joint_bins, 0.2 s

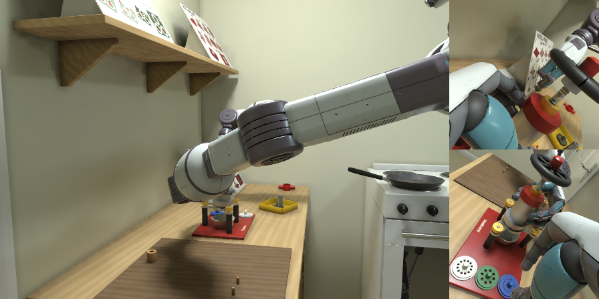R joints 91 38 -78 50 117 -80 -87, 836 -313 168, 0 0 -100, -5 100 0, 15, tips 22 33 153, 23 83 155, 9 54 93. L joints 90 21 -104 58 0 44 148, 779 -125 154, -53 -78 -34, -82 57 0, 57, tips 21 -20 153, 33 -97 155, 8 -97 154. Torso joints 525. Base. Camera 282 1089 457, 37 -92 -12, -93 -37 -1

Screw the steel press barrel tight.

128 128 128 128 128 128 128 32 128 128 128 128 128 128 128 128 128 128 128 128 128 128 128 128 143 128 128 128 128 128 129 128 129 128 128 128 128 128
